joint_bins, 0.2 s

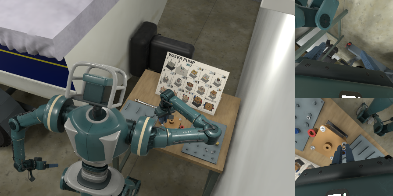R joints 78 69 -78 131 -93 94 -163, 340 -257 945, 1 0 -100, -71 71 0, 12. L joints 5 57 -119 63 -104 -66 -159, 82 390 557, 61 -46 -64, 18 87 -46, 110. Torso joints 382. Base. Camera -761 -391 2283, 67 15 -72, 27 -96 6

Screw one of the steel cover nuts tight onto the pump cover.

127 127 127 128 127 128 129 17 128 128 128 128 128 128 128 255 128 128 128 128
